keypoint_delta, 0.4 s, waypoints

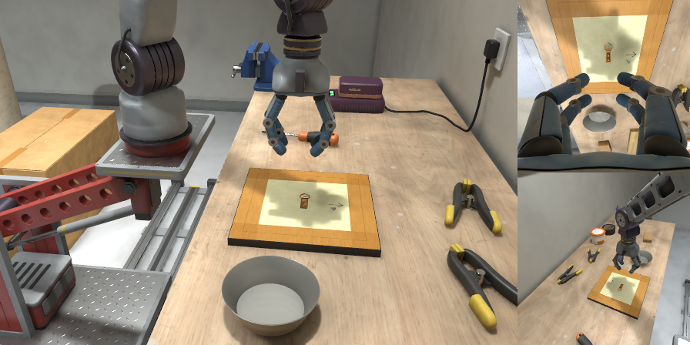R 69 328 698, 0 100 -8, 99 -1 -13, 39, tips 18 -28 146, 18 28 147, -18 28 147, -18 -28 147. Camera 478, 0 48 88, 100 0 0

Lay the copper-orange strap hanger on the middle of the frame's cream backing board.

R497485500503500500494501501t500500500i500499500m500500500r500501500
